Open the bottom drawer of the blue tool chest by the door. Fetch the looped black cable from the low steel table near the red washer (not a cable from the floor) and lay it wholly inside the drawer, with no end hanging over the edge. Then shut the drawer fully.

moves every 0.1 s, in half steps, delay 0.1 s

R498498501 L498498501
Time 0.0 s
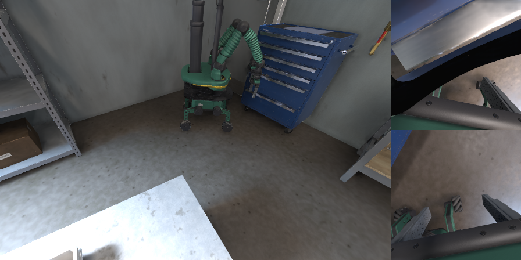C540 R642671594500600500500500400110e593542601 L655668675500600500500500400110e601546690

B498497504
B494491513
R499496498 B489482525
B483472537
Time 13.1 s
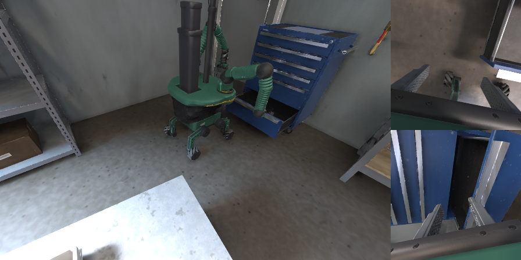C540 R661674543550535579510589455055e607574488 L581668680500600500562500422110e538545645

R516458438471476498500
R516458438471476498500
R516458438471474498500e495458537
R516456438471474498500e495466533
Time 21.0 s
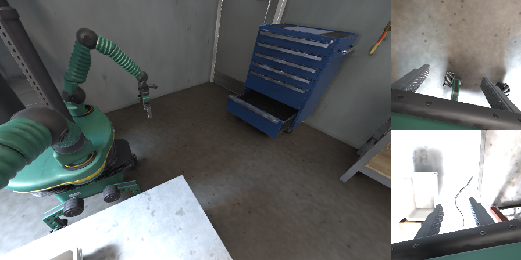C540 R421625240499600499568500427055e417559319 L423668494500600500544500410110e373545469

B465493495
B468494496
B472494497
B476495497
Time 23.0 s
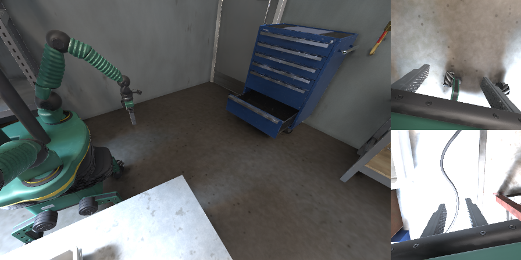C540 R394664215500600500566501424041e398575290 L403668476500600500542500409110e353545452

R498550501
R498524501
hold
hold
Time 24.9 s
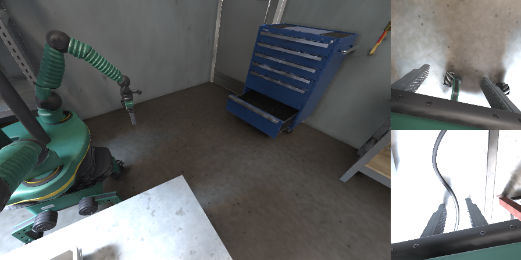C540 R394677215500600500565500424041e399579288 L403668476500600500542500409110e353545452

R498510501
R498496501
hold
hold
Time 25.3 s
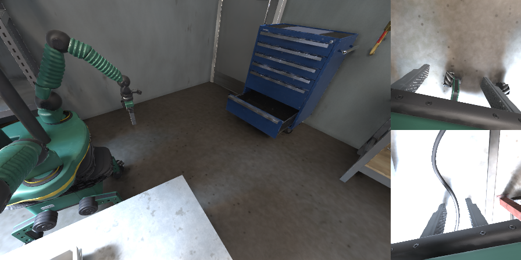C540 R394677215500600500565500424041e399580288 L403668476500600500542500409110e353545452

hold
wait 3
R498494501500500500460
hold
hold
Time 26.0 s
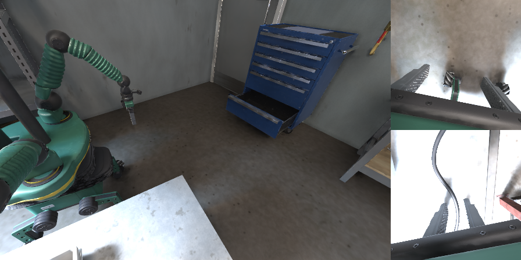C540 R394677215500600500565500424027e399580288 L403668476500600500542500409110e353545452

hold
hold
hold
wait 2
R498468501
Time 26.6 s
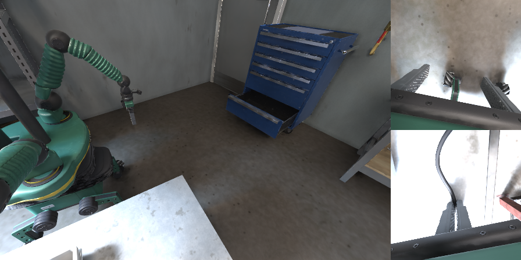C540 R394677215500600500565500424008e399579288 L403668476500600500542500409110e353545452

R498436501
R498408505
R496394511
R495388513
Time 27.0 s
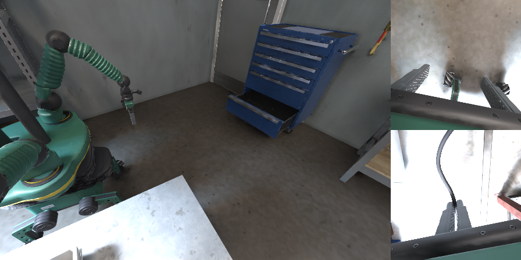C540 R393666216500600499566500424008e398574291 L403668476500600500542500409110e353545452

R496386515
R496386515e478460519
R497388517502500499500
R508392527502498499500
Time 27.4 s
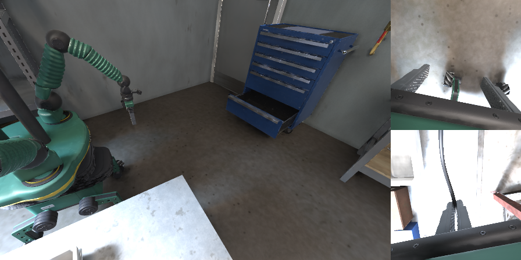C540 R393639219500600499565499424007e394562298 L403668476500600500542500409110e353545452

R524402540502494499500
R545424557503488501500e517472549
R560446572503484501500e526472563
R572466579500480500500e525472570
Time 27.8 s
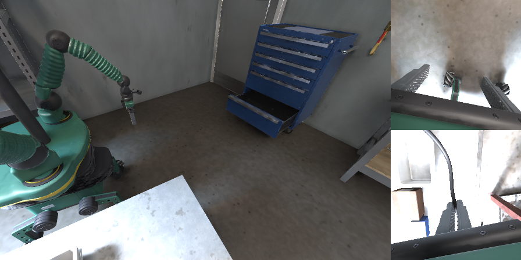C540 R398623226500600499569499427007e395557305 L403668476500600500542500409110e353545452

R575476580502480499500e527480571
R576480582503480501500e523484566
R576482582503480501500e522488565
R576482582502480499500e521492563
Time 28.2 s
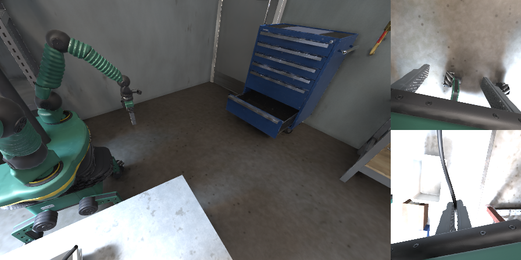C540 R414617243500600499578500438007e400551320 L403668476500600500542500409110e353545452

R576480582502480499500e513492558
R575480580502480499500
R575482580502480499500
R572482584502480499500e514502551
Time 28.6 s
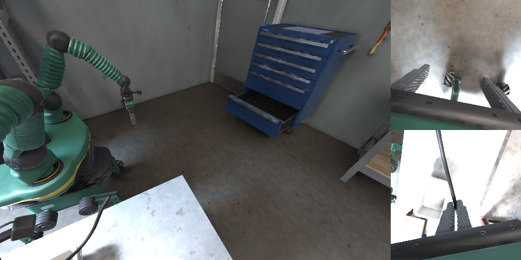C540 R430614260500600500587500450007e402549333 L403668476500600500542500409110e353545452

R569482587500480500500e513504553
R567484591500480500500
R561484593502480499500
R554486597502478499500
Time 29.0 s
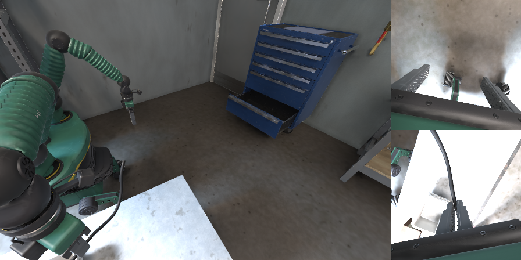C540 R446611278500600499593500464007e404549344 L403668476500600500542500409110e353545452

R550488598502478499500
R545490601502478499500
R539492603502478499500
R532492606502478499500
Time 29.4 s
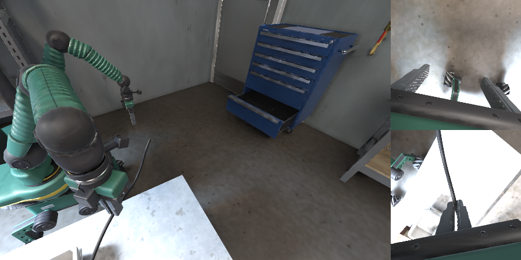C540 R457609299500600500598500479007e402548354 L403668476500600500542500409110e353545452

R526494609502476499500e489502553
R523496610500476500500e486504552
R516500611500478500500e480502544
R510500611502478499500e475498537
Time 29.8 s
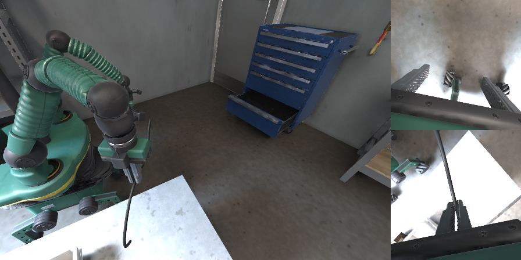C540 R464608322500600500600500496007e398548364 L403668476500600500542500409110e353545452

R506502611502478499500e474498536
R502502613501478502500e476498535
R499504612501478502500e477500532
R497504611502476499500e479504531
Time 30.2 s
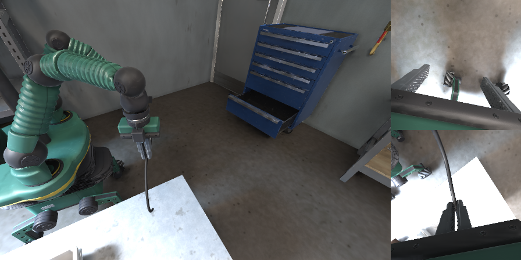C540 R466609349500600500599500514007e391547374 L403668476500600500542500409110e353545452

R497504611502478499500e483508531
R499504612500478500500
R499506612500478500500e494508522
R497506613502478499500e498504510
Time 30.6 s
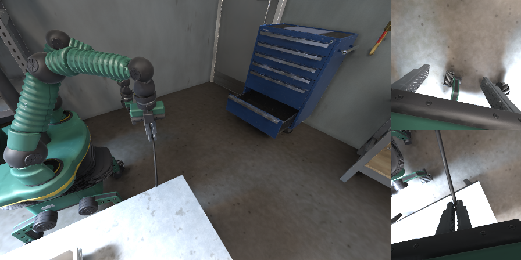C540 R466611370500600500596500529007e388548379 L403668476500600500542500409110e353545452

R497502602502480499500e502504505
R498500564502486499500e506504504
R499500522
hold
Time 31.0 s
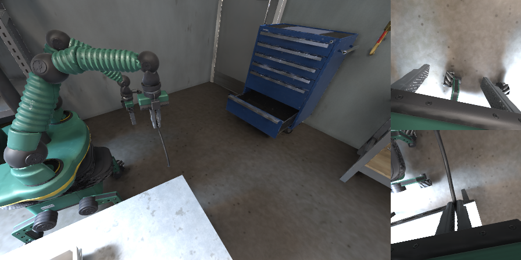C540 R466612390500600499591500542007e388549381 L403668476500600500542500409110e353545452

hold
hold
R499496498
hold
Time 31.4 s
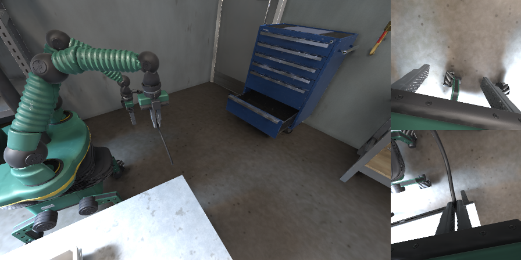C540 R466612390500600500591500542007e388549381 L403668476500600500542500409110e353545452

hold
hold
hold
Re505498491
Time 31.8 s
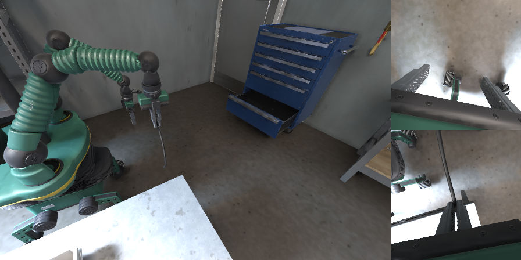C540 R466612390500600500591500542007e388549381 L403668476500600500542500409110e353545452

Re505492482
Re507490475
hold
Re505496487
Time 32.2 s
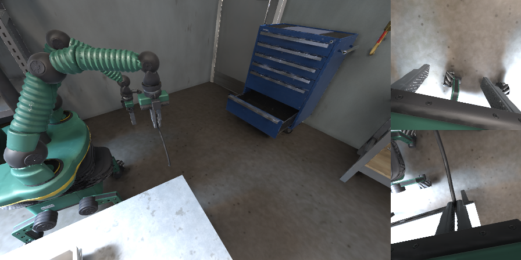C540 R466612390500600500591500542007e389548377 L403668476500600500542500409110e353545452

hold
hold
hold
hold
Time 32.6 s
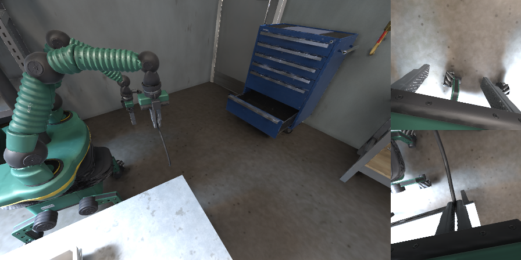C540 R466612390500600500591500542007e389547376 L403668476500600500542500409110e353545452

B502500500
B506501501
B510502501
B514502501
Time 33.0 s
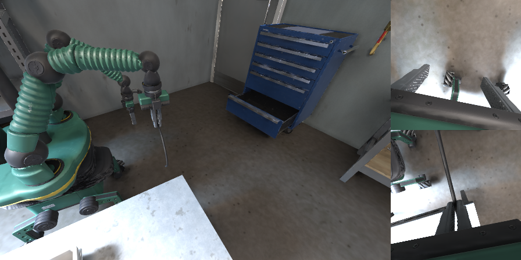C540 R467612391500600500591500542007e391547378 L404668477500600500542500409110e355545453

B519503502
B523504503
B527504503
B532504504
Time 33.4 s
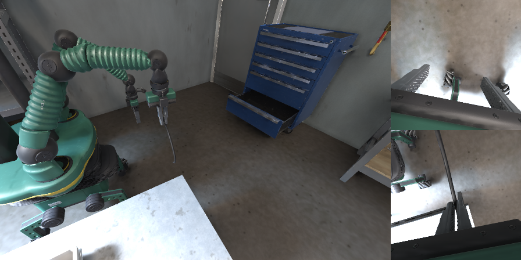C540 R474612396500600500590500543007e397547382 L410668482500600500543500410110e360545457

B536505504
B539506505
B542507505
B546508505
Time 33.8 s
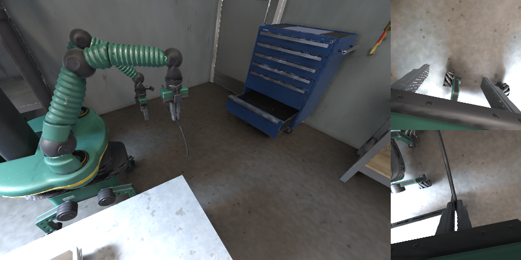C540 R486612407500600500590500544007e410547391 L422668491500600500544500410110e372545466

B550508506
B553508506
B556508506
B559509507
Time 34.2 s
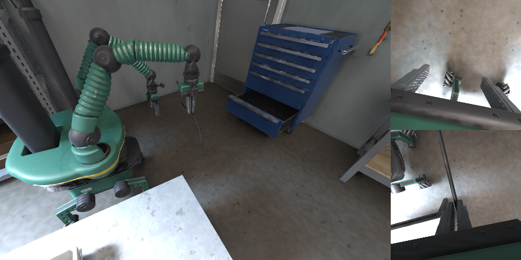C540 R504612422500600500589500545007e428547405 L438668505500600500545500411110e389545479

B561510508
B563510508
B565510507
B567511507
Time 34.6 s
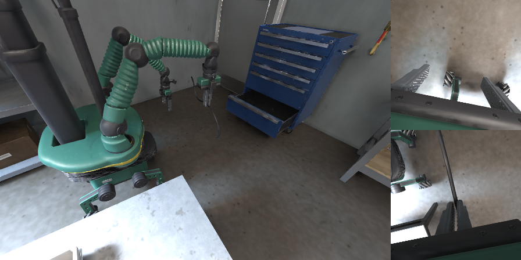C540 R526612441500600500588500547007e450547423 L458668523500600500547500412110e409545496

B569511508
B571511509
B572511509
B572511508
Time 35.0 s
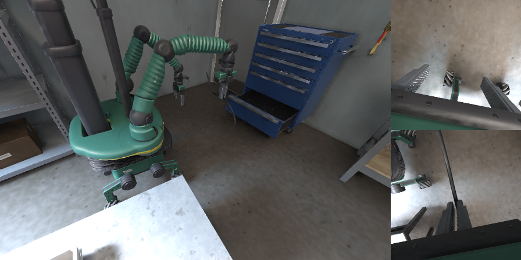C540 R553612467500600500587500550007e481547448 L483668546500600500550500413110e438545520

B572512508
B573512508
B574512509
B573511509
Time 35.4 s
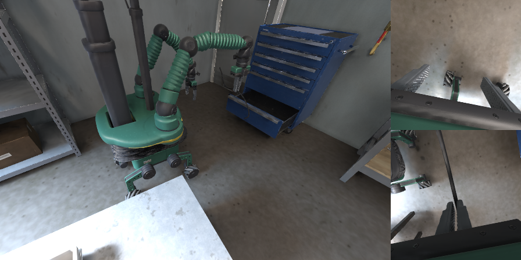C540 R578612491500600500585500552007e506547471 L506668569500600500552500415110e462545542

B572511508
B572511508
B571512508
B569511508
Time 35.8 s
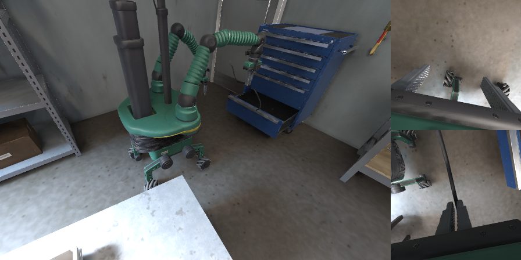C540 R599612512500600500584500554007e525547488 L526668589500600500554500416110e479545558

B568511508
B566510508
B564510508
B562510507
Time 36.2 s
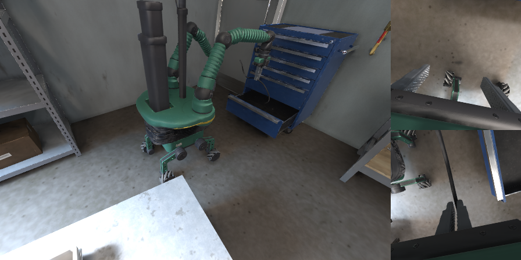C540 R622612537500600500583500556007e548547510 L546668611500600500556500417110e500545579

B559509507
B557509507
B554509506
B551508506
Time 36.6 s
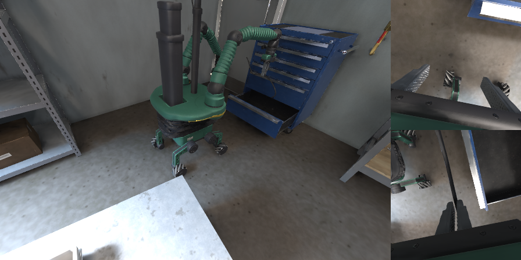C540 R643612561500600500581500558007e572547535 L565668633500600500558500419110e522545602

B547507506
B544507505
B540506504
B537505504
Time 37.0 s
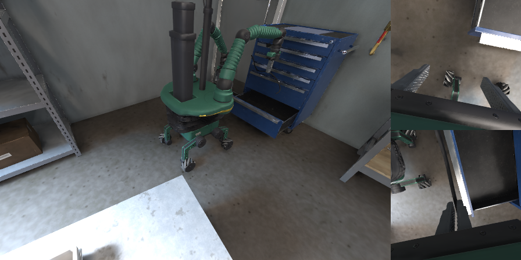C540 R655612576500600500581500559007e583547546 L577668647500600500559500419110e532545613

B533505504
B529505503
B524504503
B520503503
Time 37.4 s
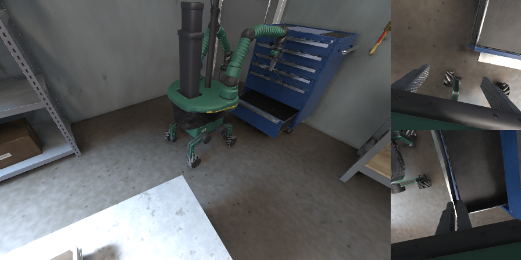C540 R667612589500600500580500560007e595547560 L587668659500600500560500420110e544545626

B516502502
B512502501
B508501501
hold
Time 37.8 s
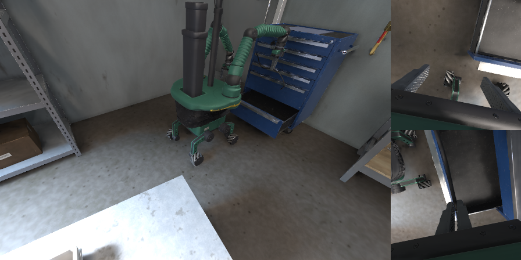C540 R671612595500600500579500561007e599547564 L591668664500600500561500421110e547545630

hold
hold
hold
hold
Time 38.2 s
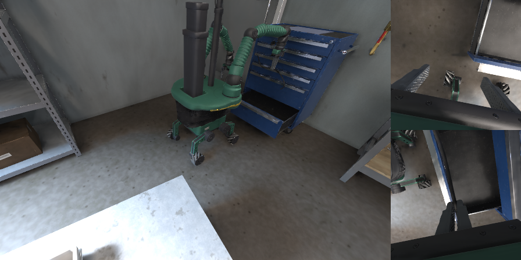C540 R671612595500600500579500561007e599547564 L591668665500600500561500421110e547545630

hold
hold
hold
R506540513501500497500e498514525
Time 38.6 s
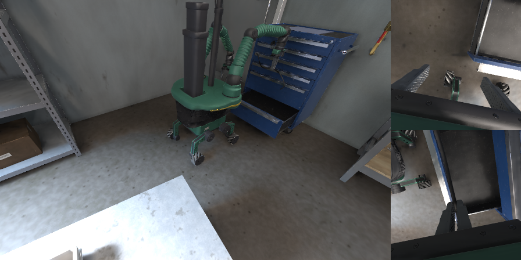C540 R671612595500600500579500561007e599547564 L591668665500600500561500421110e547545630

R513582529503498497500e496530550
R516600537504498494500
R515598535506498493500
R516596532506498493500
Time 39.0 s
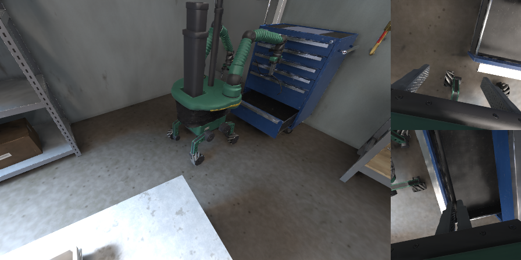C540 R674632602503600502579496562007e600553573 L591668665500600500561500421110e547545630

R516598532504500494500
R515602528504500494500e521534528
R511602524e521536528
R508602518e519544533
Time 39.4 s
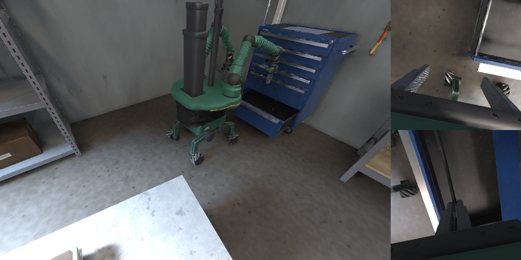C540 R677654608505600504578493562007e604561580 L591668665500600500561500421110e547545630

R508604512503500497500e519548533
R506606508
R504606505
R503606503
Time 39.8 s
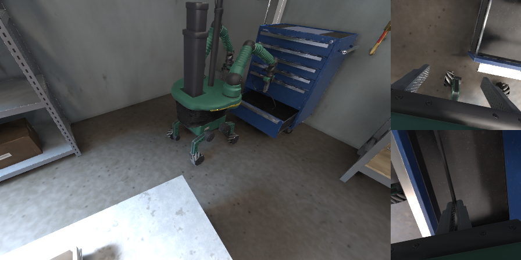C540 R679677610506600504578492562007e609572587 L591668665500600500561500421110e547545630

R503606503
R503604503
R503604503
R503606503e534566507
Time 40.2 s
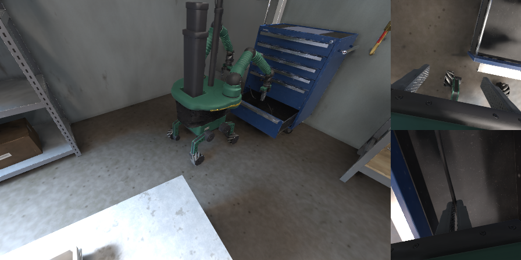C540 R680697610506600504578492562007e613582590 L591668665500600500561500421110e547545630

R503606503
R503602503
R502598504
R502584504
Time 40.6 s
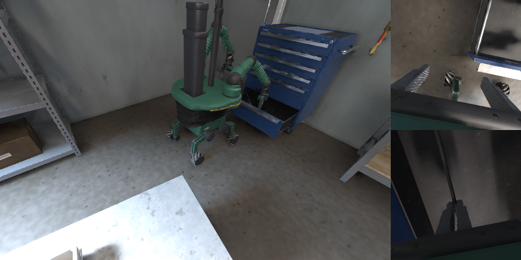C540 R680720611506600504578492562007e620597592 L591668665500600500561500421110e547545630

R501572502
R500564500
R500564500
R501564502
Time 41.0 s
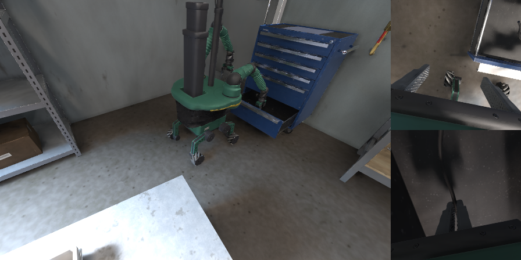C540 R680736611507600504578492562007e622612592 L591668665500600500561500421110e547545630

R500558500502500499526
R500534500
R501510502
hold
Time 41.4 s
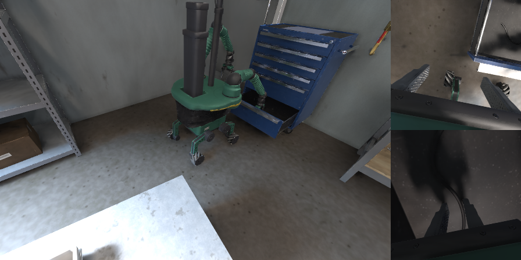C540 R680747611507600505578492562034e624623590 L591668665500600500561500421110e547545630

R498490501
R497456497e500454504
R492418492
R490398491
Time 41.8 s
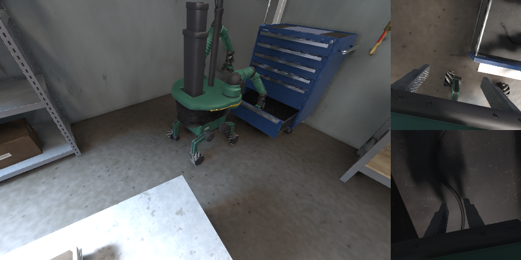C540 R680741611507600505578491562033e624619590 L591668665500600500561500421110e547545630

R490398491
R490398491
R487398490
R483400486e474418492
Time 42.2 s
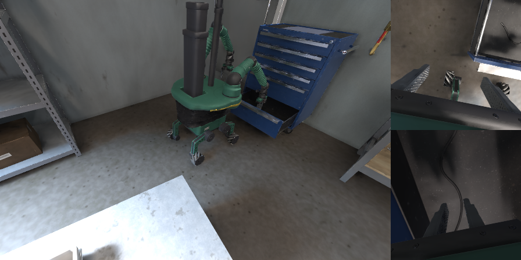C540 R678720609508600506578490562033e620599592 L591668665500600500561500421110e547545630

R476402480
R466408473
R459412466
R454416461
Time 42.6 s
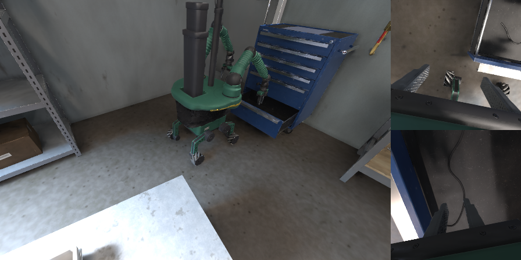C540 R671698604508600506578490562033e611576588 L591668665500600500561500421110e547545630

R455424463
R470452476
hold
hold
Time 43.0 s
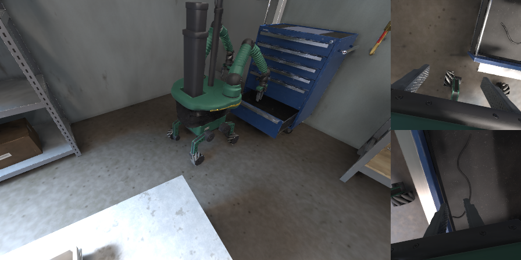C540 R665688599507600506578491562033e604566584 L591668665500600500561500421110e547545630

R499498498
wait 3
R502498499
hold
hold
